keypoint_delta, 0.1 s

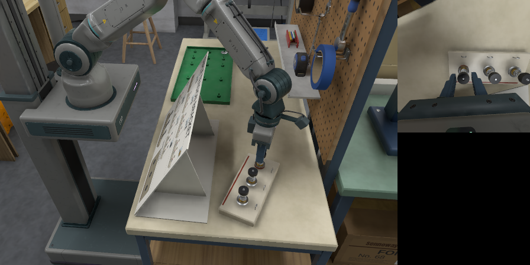R 168 646 637, 0 100 0, -35 0 -94, 34. Base. Camera 1546, -1 66 75, 100 1 0

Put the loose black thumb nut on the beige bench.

R500500500491500477509500524 B500500500
